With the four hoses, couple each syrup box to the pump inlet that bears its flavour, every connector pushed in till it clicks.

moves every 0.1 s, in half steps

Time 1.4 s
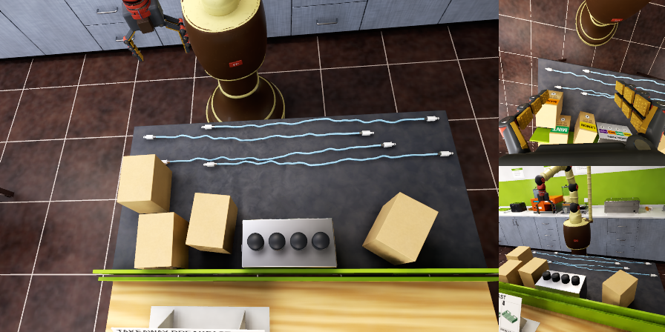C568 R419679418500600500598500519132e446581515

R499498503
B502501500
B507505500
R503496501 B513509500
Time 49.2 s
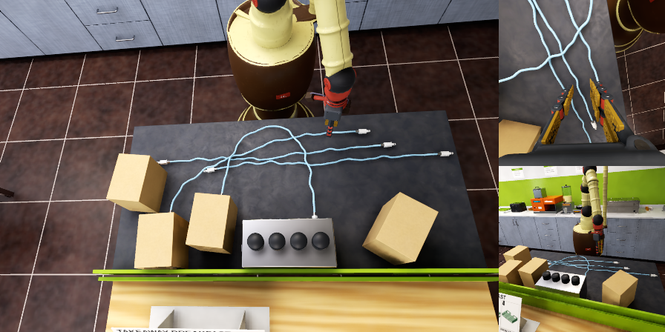C568 R553752384504600498527501596036e523598440

R628522550501470497500
R614532543502472496500
R588536533501478494500
R559532524501484494500
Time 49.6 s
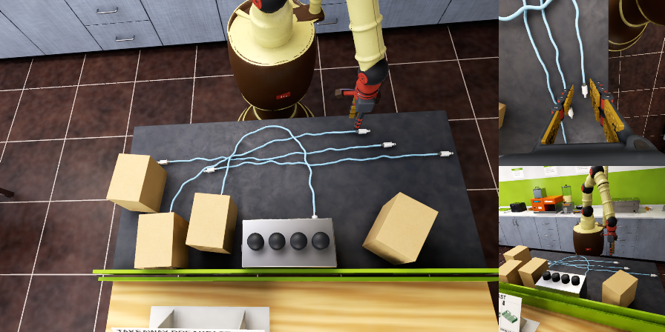C568 R576759392504600499508501600036e536603439

R531520515
hold
hold
hold
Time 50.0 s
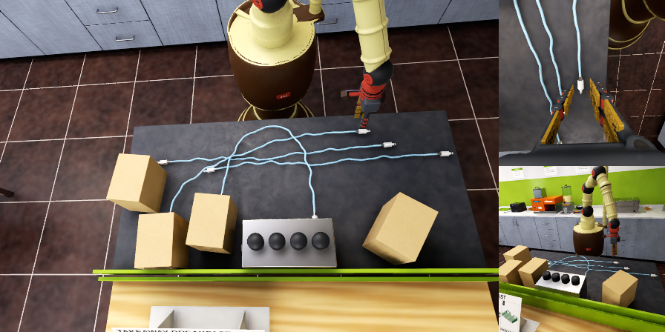C568 R580762394506600500504500600036e539605438

hold
R498498501
hold
R496498501
hold
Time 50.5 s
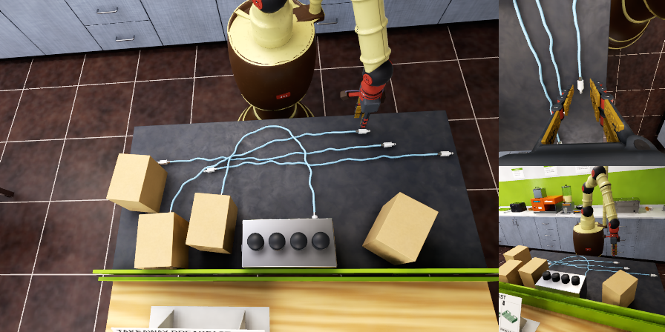C568 R580762394506600500504500600036e539605438

hold
hold
R503520501
R506544498
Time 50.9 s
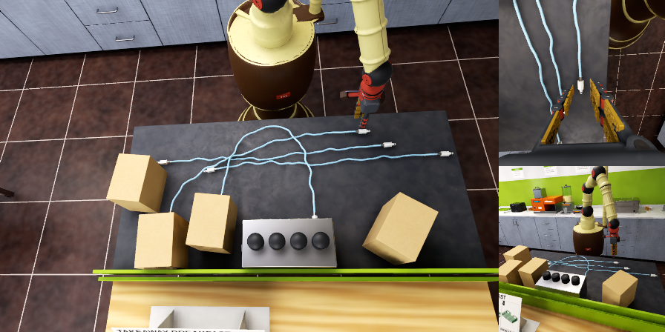C568 R580763394506600500505500600036e539606437

R505566497
R506568494
R500564500
R499548503
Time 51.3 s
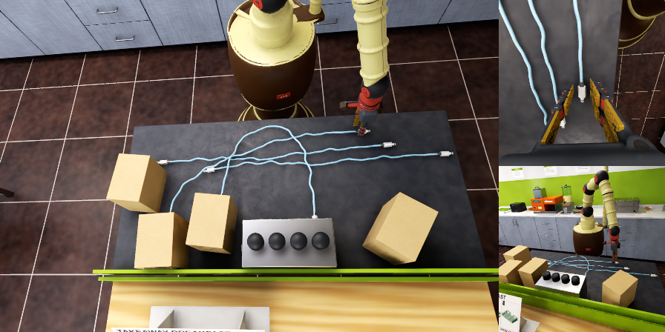C568 R582777393506600500504499600036e546615430

R498524504
R499506503
R498500501500500500464
hold
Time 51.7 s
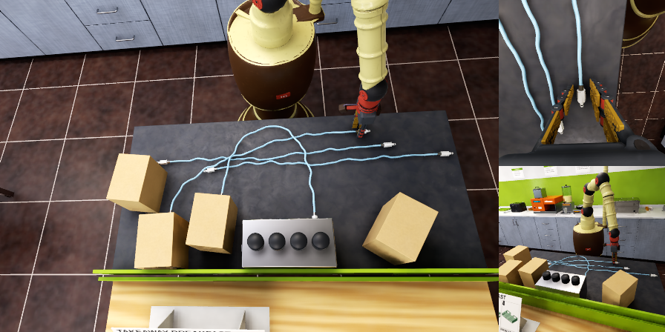C568 R582781393506600500504500600036e548618429

hold
hold
hold
R497498499497500499500
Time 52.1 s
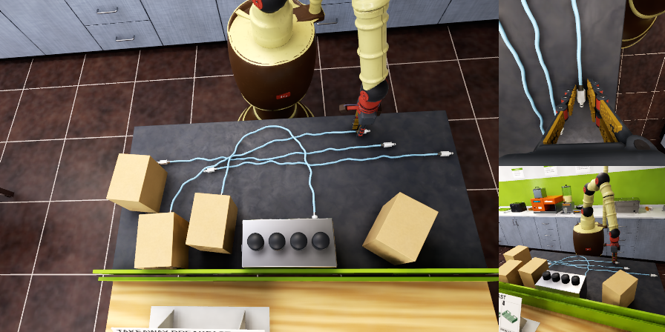C568 R582781393506600501505499600020e548618428

hold
R497498502
R496494501
R491478497500502500500
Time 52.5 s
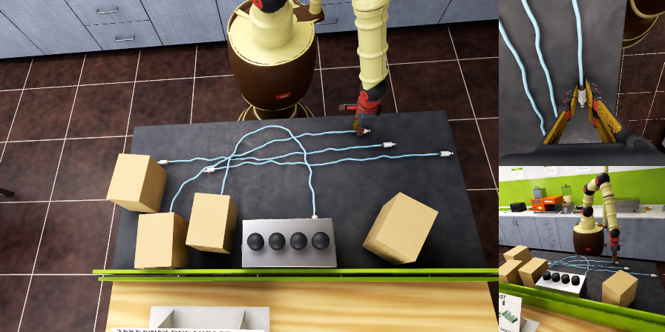C568 R582781393506600500505500600017e548618429

R485456491500504500500
R477432484499508498500
R471420481500510500500
R472430480500510500500
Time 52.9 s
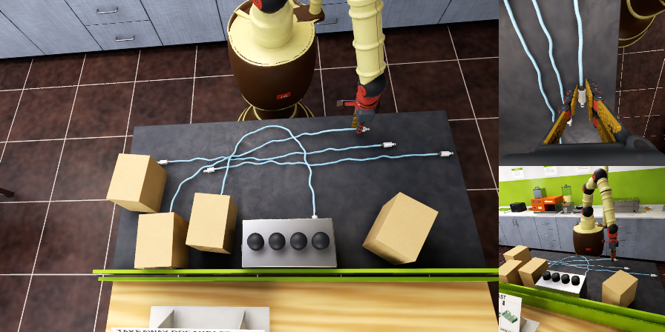C568 R578769390507600499510500600017e540610433

R480452484501510502500
R490476492
hold
hold
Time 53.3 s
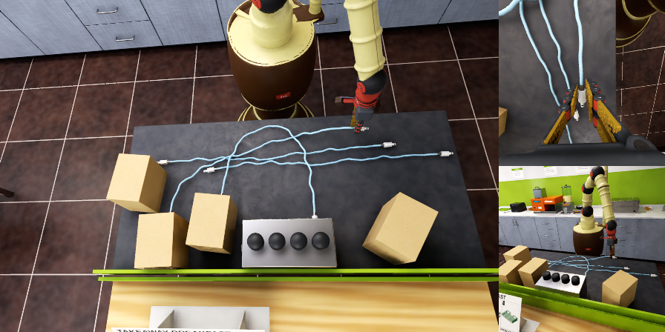C568 R576763387506600499514500599017e537606434

hold
hold
hold
R496496501
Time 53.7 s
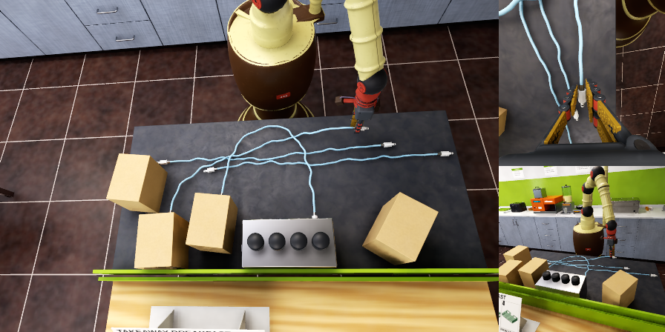C568 R575763388506600499514500599017e537606434

hold
R497496502
hold
hold
hold
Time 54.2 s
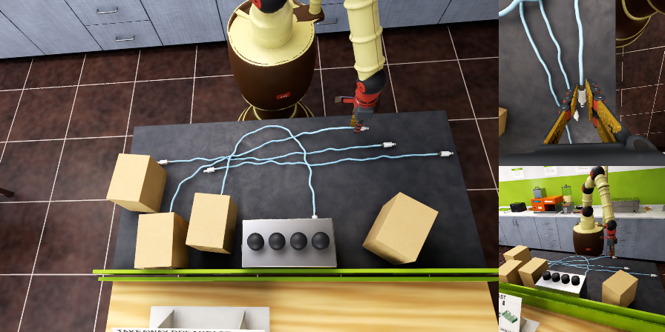C568 R575763388506600499514500599017e537606435

R490480492500506500500
R481460482500512500500
R464436466500522500500
R450422456500532500500
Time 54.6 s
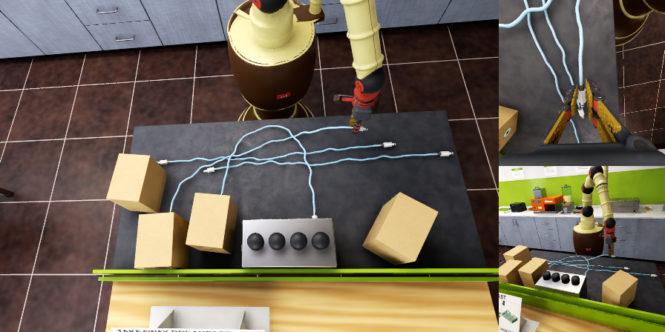C568 R572757384506600499522500598017e533603436

R436408446500540500500
R427404443501546502500
R420410436501552502500
R415424429499554503500
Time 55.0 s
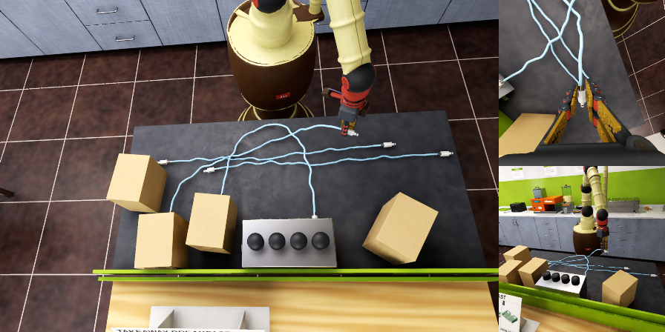C568 R558738372506600497552499586017e521595441

R412452424499556503500
R413482418499558503500
R414520415501558502500
R415548414499556503500
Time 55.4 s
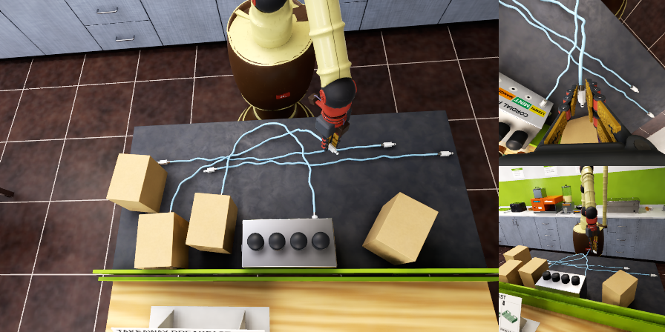C568 R540734356504600496581499558017e515596434

R422576424498552501500
R430594433497550502500
R431604442497546502500
R431604445498544501500
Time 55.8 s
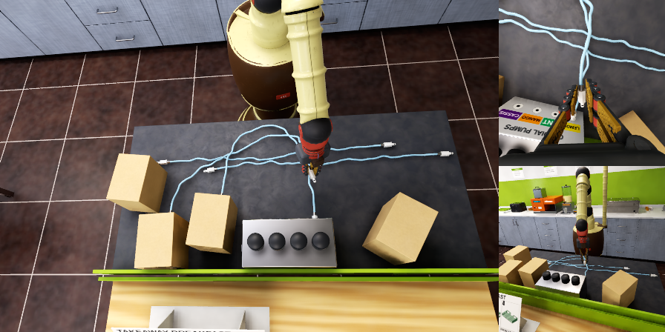C568 R526752341502600495596499526017e512608417

R436594442498540501500
R448576436497536502500
R465548432497526502500
R481524434497516499500
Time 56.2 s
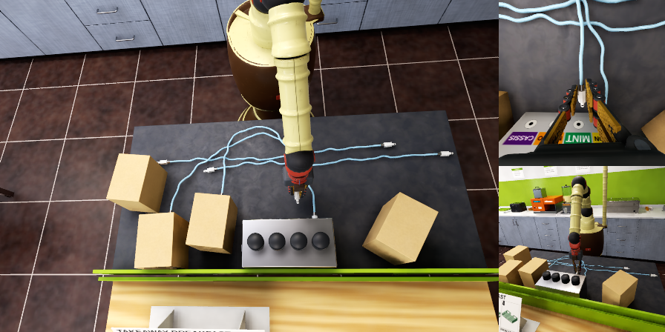C568 R515768328500600495600500502017e508622402

R490508444497510499500
R495502460
R499498479
hold
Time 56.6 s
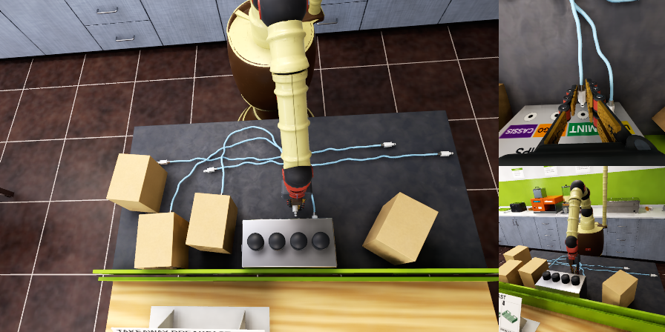C568 R514770319500600495600500497017e508627398

hold
hold
hold
hold
R500498500
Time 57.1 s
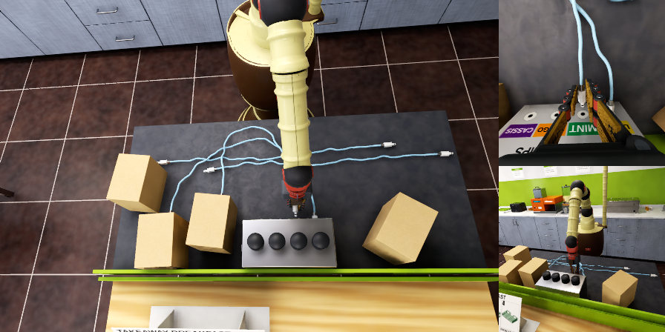C568 R514770319500600494600500497017e508627398

R501498502
hold
hold
hold
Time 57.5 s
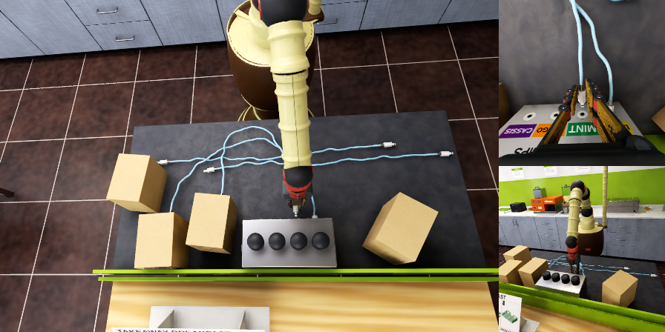C568 R514770319500600494600500497017e508627397

R496498486
R493500471
R494502466
R496500469
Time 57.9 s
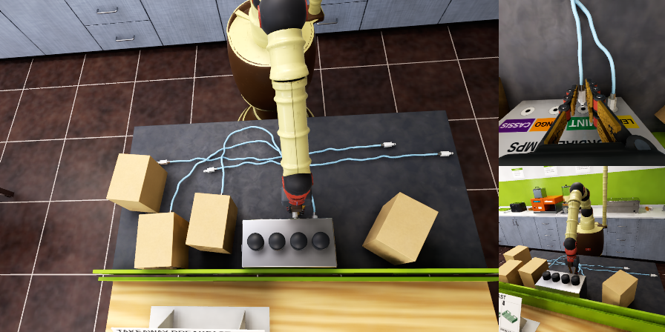C568 R513771313500600495600500497017e507630395

R497496473
R499494477
R498494475
R496494476
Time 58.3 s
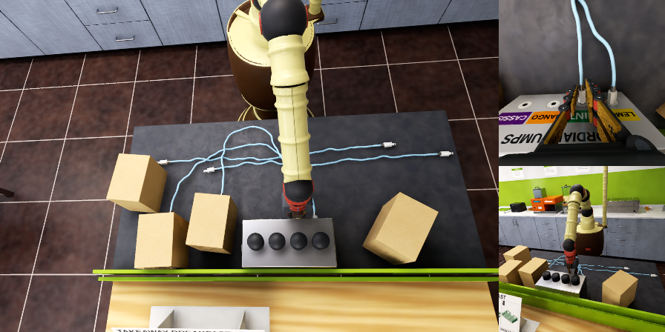C568 R513771309500600495600500498017e507633392

R496494479
R496492476
hold
hold
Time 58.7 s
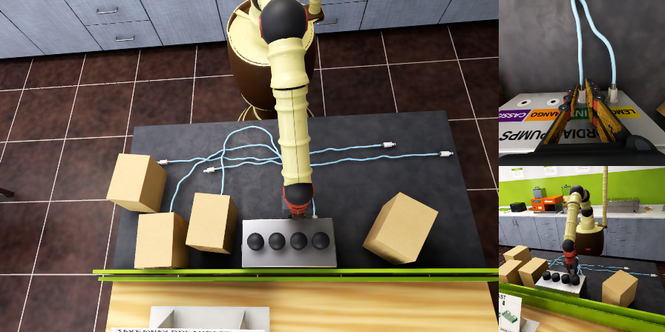C568 R513771308500600496600500498017e507634391

R496496491
R497496495
R497498502
R496496505
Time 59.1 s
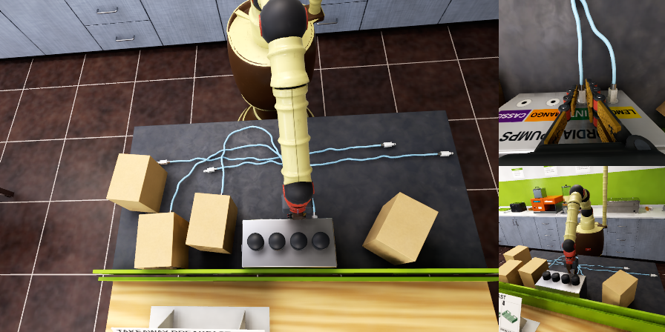C568 R513771308500600495600499498017e507634391

R495496508
hold
hold
R496496505500502500519
hold
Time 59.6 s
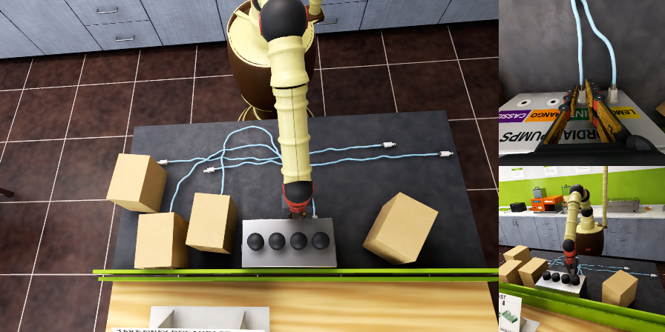C568 R513771308501600494600499498017e507633392

hold
hold
hold
hold
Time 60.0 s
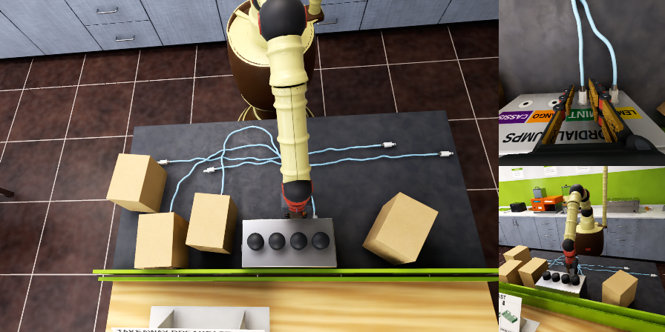C568 R513771309501600494600499497036e507633392

hold
hold
R499484506
R500462512
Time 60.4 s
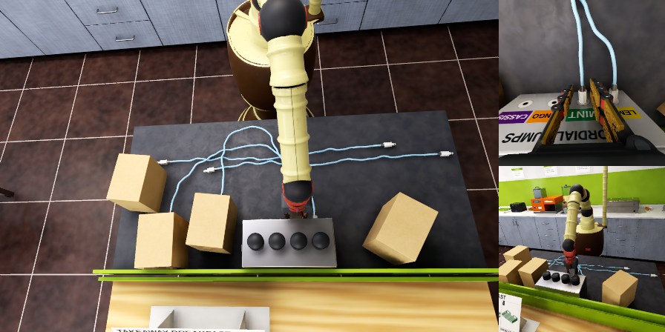C568 R513771309500600495600499497036e507632393

R492438524498504501500
R474422541500510500500
R446426559499518498500
R414448573499530498500
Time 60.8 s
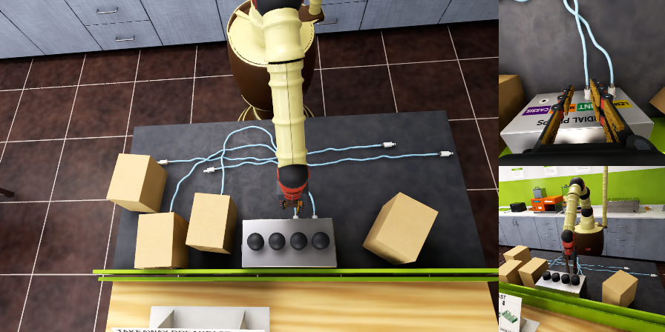C568 R508757316500600493600499490036e504620402

R391472586501536497500
R383482588501538497500
R385480587499538498500
R389476587500538500500
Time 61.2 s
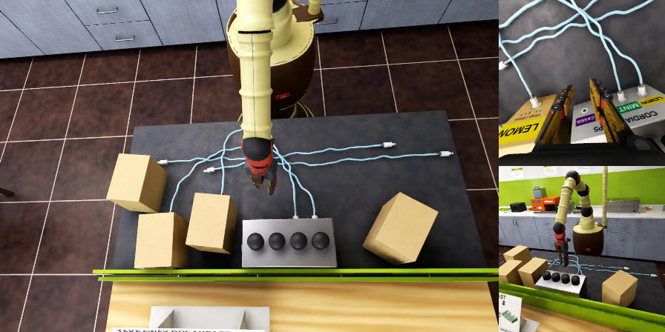C568 R485752334500600491594497465036e493610414

R394472586500538500500
R394474583500538500500
R393474584500538500500
R390472588502538499500
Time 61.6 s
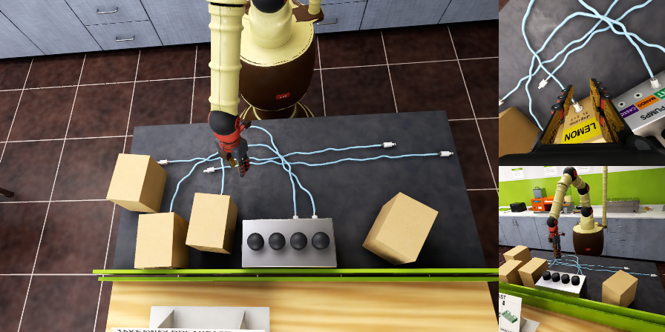C568 R463747351499600490581495441036e484602427

R392470590501538497500
R391470586499538498500
R390474584500538500500
R386474582501540502500
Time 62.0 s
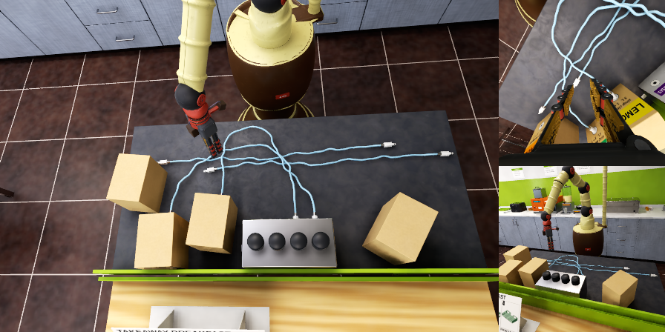C568 R440742368499599489562492422036e477598439

R386478584500540500500
R389480587500538500500
R392484590500538500500
R392480590500538500500
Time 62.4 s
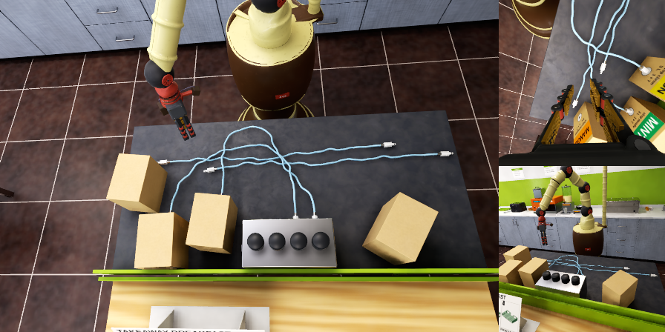C568 R418738386497599488538490408036e470596448

R392488568500540500500
R394506531500540500500
R414530475502532499500
R447546415503520501500
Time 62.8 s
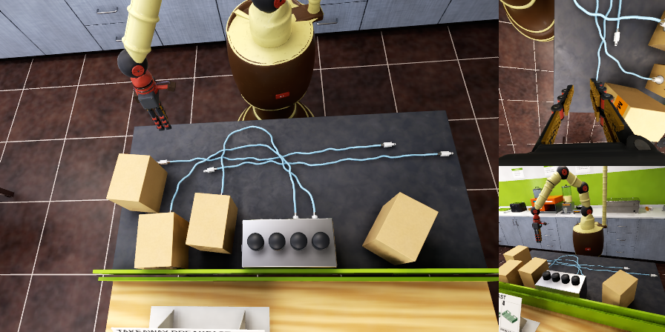C568 R397740393496599488512489401036e459600448

R474556395501512502500
R480560415499510503500
R476554456497510502500
R472538490497508502500
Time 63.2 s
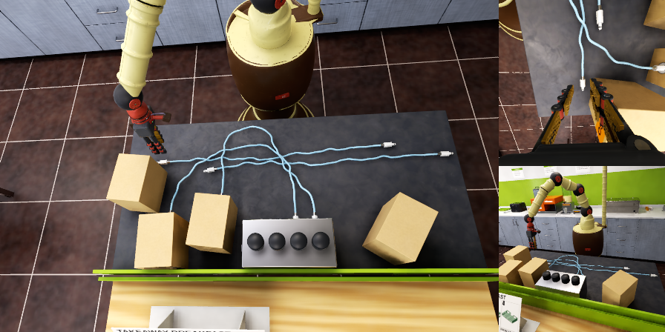C568 R391752376496599490504490401036e450611435

R477522508498506501500
R488508508
hold
hold
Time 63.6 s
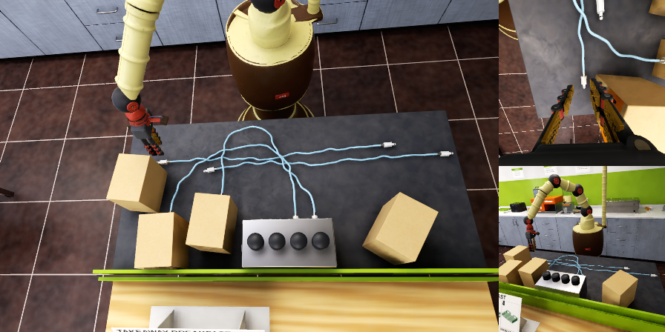C568 R387755377495599490501490401036e447613434

hold
hold
hold
R502496503
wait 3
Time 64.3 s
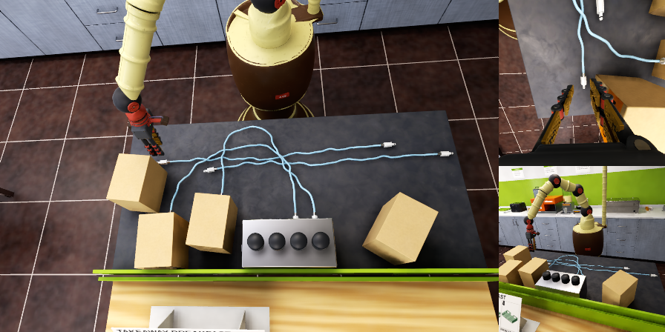C568 R388755377495599490501490401036e447613434

R502516499
R503540493
R503568491
R502578489498500501500
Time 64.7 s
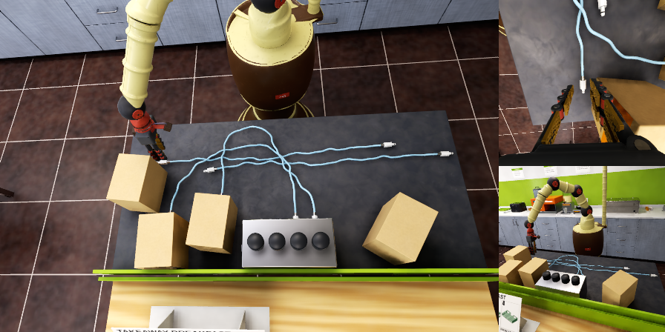C568 R388766375495599490501490400036e444618431

R502578492
R498566494
R497552495
R501540497
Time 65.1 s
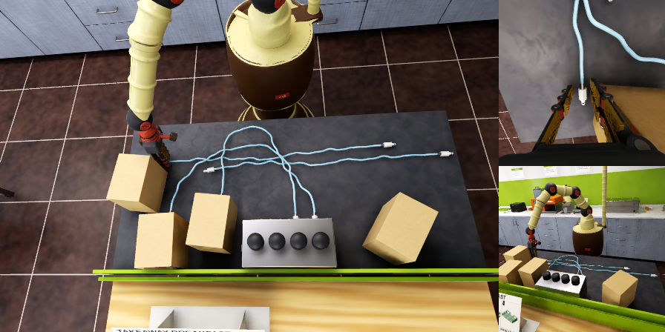C568 R387780373495599490501490401036e439628426

R502520499
hold
R503506501498500501464
hold
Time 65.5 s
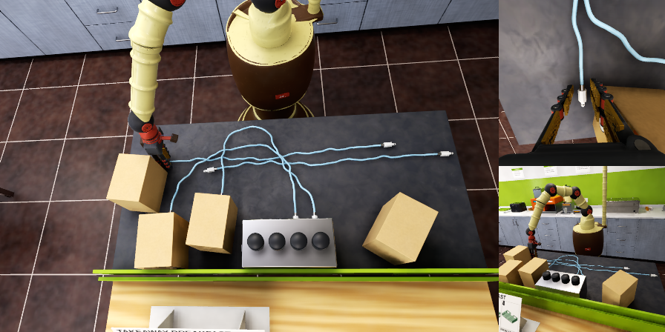C568 R387780373495599490501490401037e439630424

hold
hold
hold
hold
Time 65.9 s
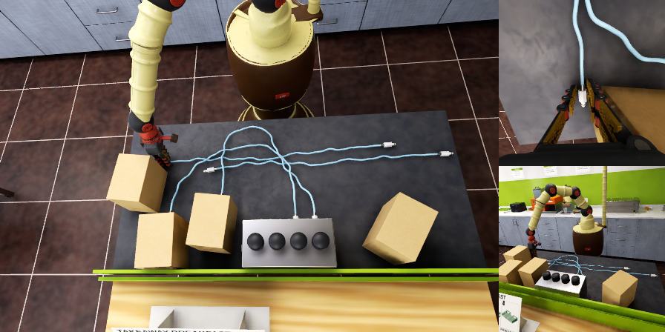C568 R387781373495599490501490400018e439630424

hold
R503502501
hold
hold
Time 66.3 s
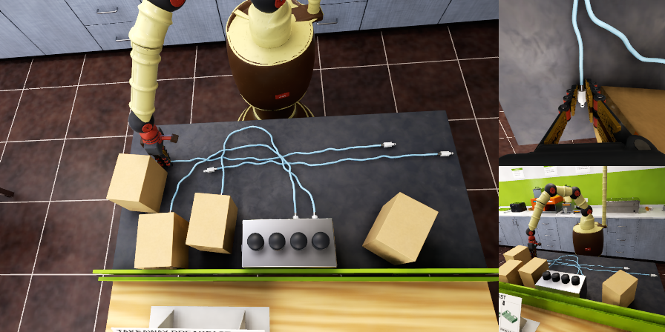C568 R387781373494599490501490401017e439630424

R501490504
R499470513500498500500
R494442523500492500500
R489416531500486500500
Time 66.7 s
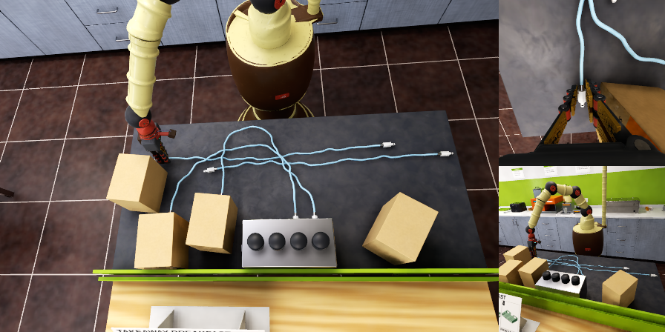C568 R386774376495599489505489401017e440626427

R489416531500484500500
R492434524503482501500
R495462515503486501500
hold
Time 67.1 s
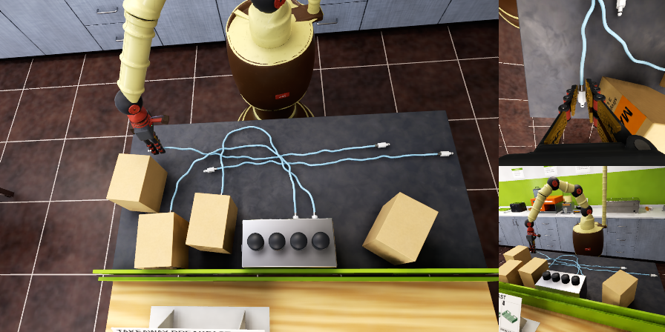C568 R385763380495599489515490402017e443618433

hold
hold
R502494503
hold
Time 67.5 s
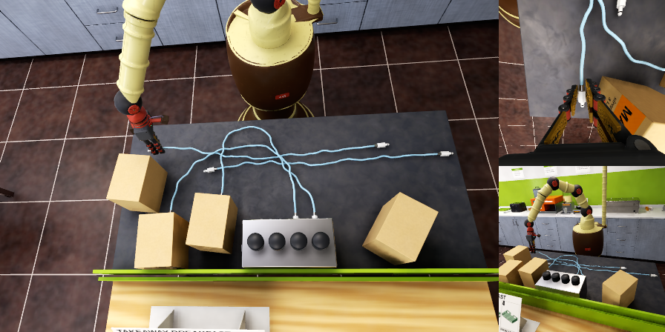C568 R385763380495599489516490402017e443617433

hold
R502494503
hold
hold
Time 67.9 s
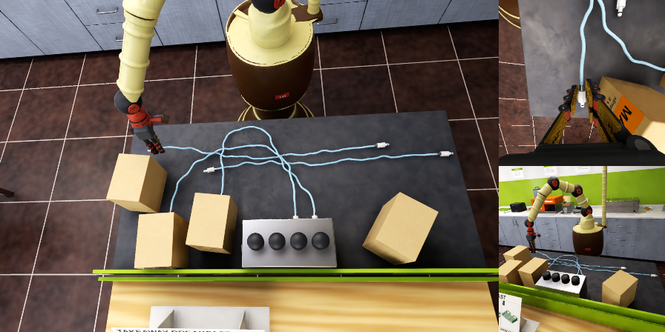C568 R385762380495599489515490402017e443617434

hold
R497478509500488500500
R491458515501476502500
R488438522501462502500
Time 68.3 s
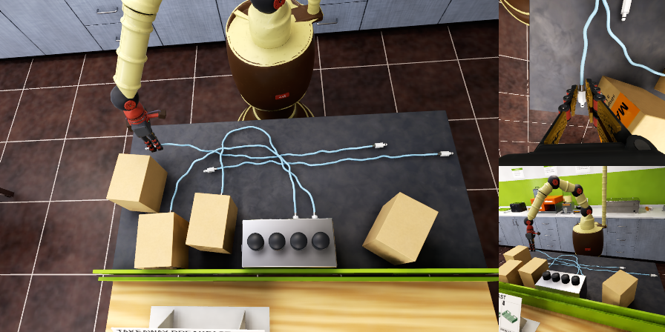C568 R384757381496599489527491404017e444615436

R491436527504450502500
R491446527504442502500
R489464524504440502500
R488490522505440504500
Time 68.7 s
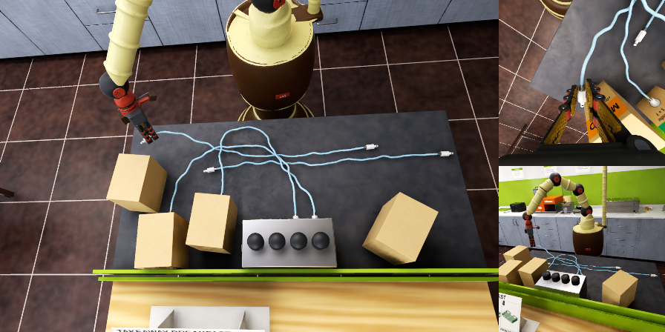C568 R381748386498599490563493422017e446610440

R486512523505440504500
R489536527505438504500
R486552526504438502500
R486568523503440505500
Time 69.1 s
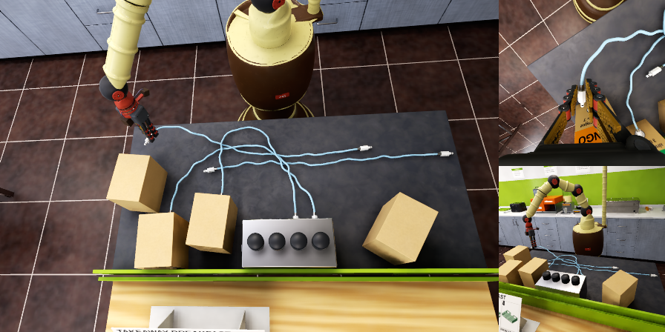C568 R378757391500600493590497456017e441614440

R486574512503444505500
R489562483503454505500
R489540457502466503500
R492518451499480503500
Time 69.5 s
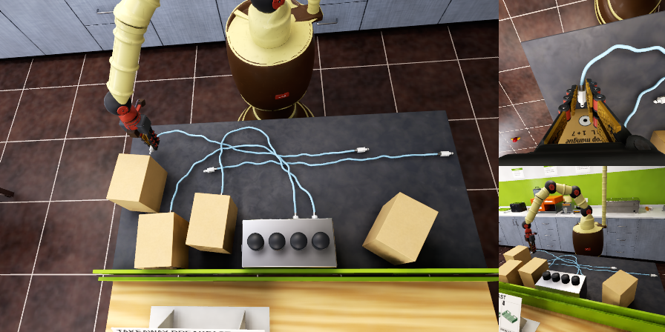C568 R376769386500600495599499485017e435624434

R495504460498490501500
R499496479
R499494496
hold
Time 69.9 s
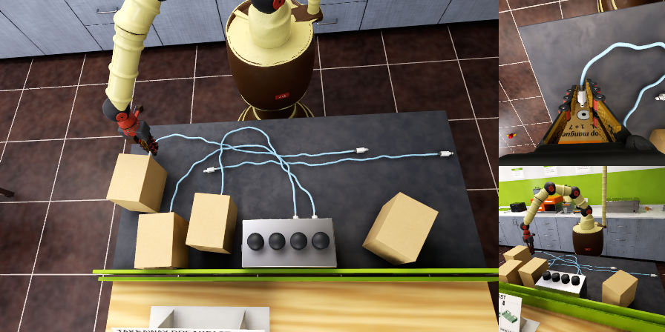C568 R375770382500600494599500487017e435626431

hold
hold
hold
R503498501
hold
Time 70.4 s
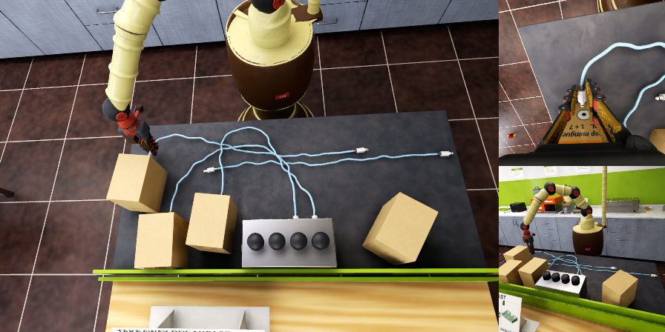C568 R375770382500600494599499487017e435627431

R501498502
hold
hold
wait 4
R500498486
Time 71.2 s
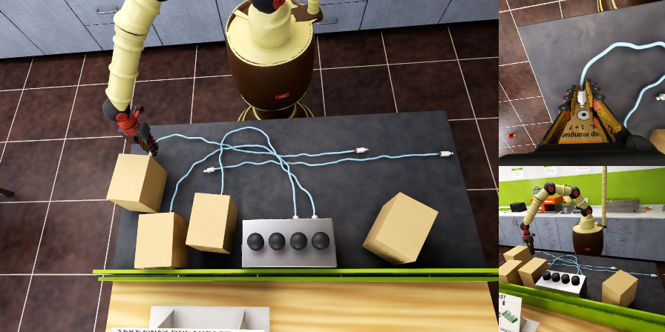C568 R375770382500600494599499487017e434627431

R501498468
R501500461
R501500466
R501500473
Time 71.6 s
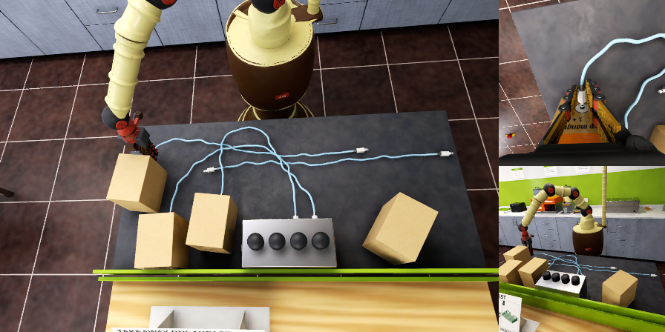C568 R375771375500600495599499487017e434630427

R499496477
R500494478
R500494478
R499494477
